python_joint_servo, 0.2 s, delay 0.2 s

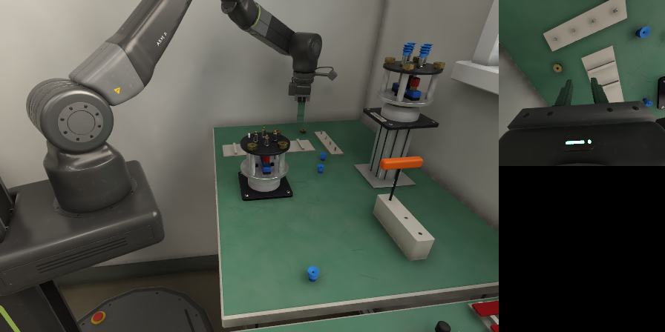R joints -17 60 56 0 64 54, 700 125 905, 0 0 -100, -60 -80 0, 34. Torso joints 490. Base. Camera 119 -612 1259, 40 76 -51, 88 -47 -1
arm.servo_j([-0.294, 1.039, 0.983, -0.002, 1.120, 0.943])
arm.gripper.move(0.034)
torso.move(0.490)
base.move(0.000, 0.000, 0.000)

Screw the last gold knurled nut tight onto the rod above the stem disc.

arm.servo_j([-0.328, 1.209, 0.745, -0.001, 1.183, 0.472])
